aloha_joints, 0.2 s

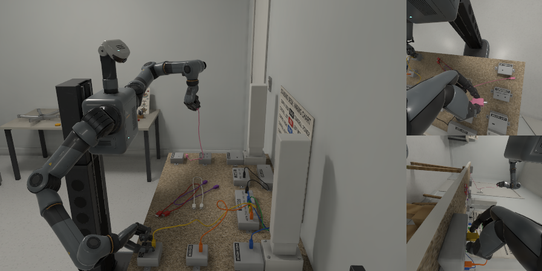R joints -45 28 25 89 -49 78 7, 282 -442 54, 88 11 -47, 4 95 30, 11, tips 17 27 123, 25 66 125, 6 44 75, -13 40 66. L joints 73 103 -55 118 -70 94 83, 413 301 362, 46 45 -77, 51 58 64, 1, tips 15 -34 123, 24 -58 124, 6 -45 63, -14 -43 56. Torso joints 648. Base. Camera 497 -1399 808, -3 94 -34, 100 3 0
[1.277, 1.793, -0.962, 2.067, -1.228, 1.647, 1.449, 0.01, 0.015, -0.034, 0.123, 0.024, -0.058, 0.124, 0.006, -0.045, 0.063, -0.014, -0.043, 0.056, -0.777, 0.487, 0.430, 1.547, -0.861, 1.360, 0.122, 0.12, 0.017, 0.027, 0.123, 0.025, 0.066, 0.125, 0.006, 0.044, 0.075, -0.013, 0.040, 0.066, 0.648, 0.000, 0.000, 0.000]

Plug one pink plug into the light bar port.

[1.328, 1.782, -0.909, 2.060, -1.173, 1.668, 1.535, 0.00, 0.021, -0.052, 0.116, 0.023, -0.039, 0.116, 0.006, -0.045, 0.063, -0.013, -0.043, 0.056, -0.777, 0.487, 0.430, 1.547, -0.861, 1.360, 0.122, 0.12, 0.017, 0.027, 0.123, 0.025, 0.066, 0.125, 0.006, 0.044, 0.075, -0.013, 0.041, 0.066, 0.648, 0.000, 0.000, 0.000]
